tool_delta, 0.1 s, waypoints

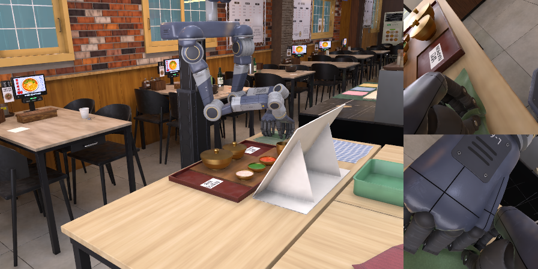R 392 531 1706, -1 100 0, 65 0 76, 0, tips 17 45 121, 21 58 125, 4 56 124, -12 52 121, -28 55 109. L 325 529 1764, 0 100 0, 65 0 76, 0, tips 17 -44 122, 22 -58 125, 3 -55 124, -13 -52 122, -28 -54 109. Base. Camera 547, -1 28 96, 100 4 0

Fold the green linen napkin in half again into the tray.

R499500486500500500500t502521490i499484493m501494497r500500500l500500500 L499500488500500500500t502480490i498516494m501505497r500501500l500500500 B500500500
